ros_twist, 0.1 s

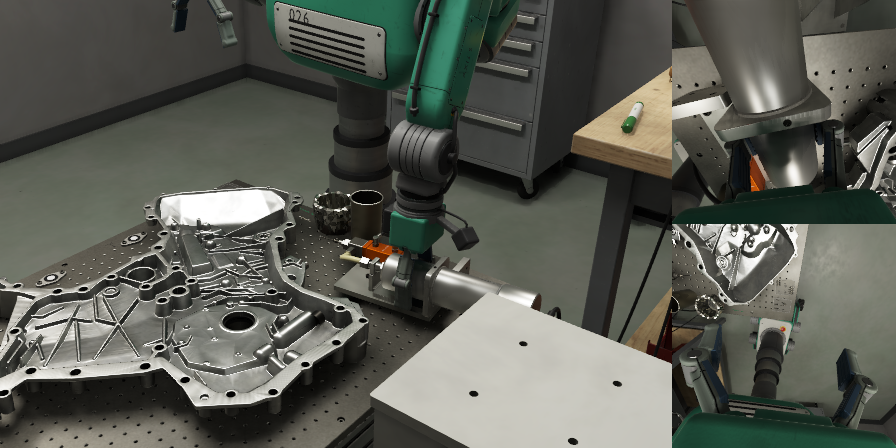R 402 5 304, 0 0 -100, 0 -100 0, 116. L 424 486 33, 5 1 -100, 97 22 5, 46. Camera 1194 1076 669, -63 -61 -48, -69 72 0

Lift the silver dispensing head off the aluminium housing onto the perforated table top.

right_twist: {linear: {x: 0.000, y: 0.000, z: 0.000}, angular: {x: 0.00, y: 0.00, z: 0.00}}
right_gripper: {position: 0.116}
left_twist: {linear: {x: 0.005, y: -0.001, z: -0.037}, angular: {x: 0.00, y: 0.00, z: 0.00}}
left_gripper: {position: 0.039}
